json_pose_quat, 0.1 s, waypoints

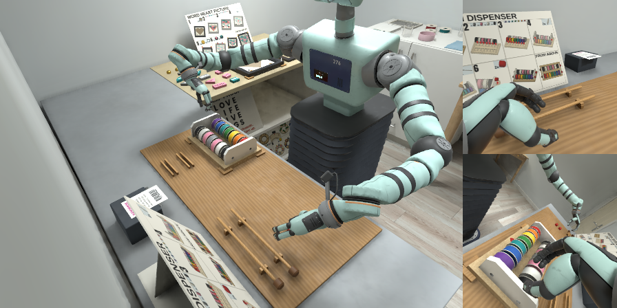R 529 -247 142, 0 4 -100, -4 100 4, 32, tips 13 17 104, 20 62 106, 6 62 105. L 659 325 83, 0 -64 -77, -100 0 0, 40, tips 12 -13 104, 20 -65 105, 5 -65 105. Base. Camera 1025 652 704, -44 -65 -62, -80 59 -6
{"right": {"position": [0.529, -0.247, 0.142], "rotation": [0.001, -0.018, 1.000, 0.022], "gripper": 0.032, "thumb": [0.013, 0.017, 0.104], "index": [0.020, 0.062, 0.106], "middle": [0.006, 0.062, 0.105]}, "left": {"position": [0.659, 0.325, 0.083], "rotation": [0.239, 0.666, -0.664, 0.242], "gripper": 0.040, "thumb": [0.012, -0.013, 0.104], "index": [0.020, -0.065, 0.105], "middle": [0.005, -0.065, 0.105]}, "base": [0.000, 0.000, 0.000]}

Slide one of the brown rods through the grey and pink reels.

{"right": {"position": [0.531, -0.245, 0.141], "rotation": [0.004, -0.017, 1.000, 0.021]}, "left": {"position": [0.660, 0.328, 0.082], "rotation": [0.240, 0.666, -0.663, 0.244], "gripper": 0.039, "thumb": [0.013, -0.013, 0.105], "middle": [0.005, -0.064, 0.105]}, "base": [0.026, 0.063, 0.002]}
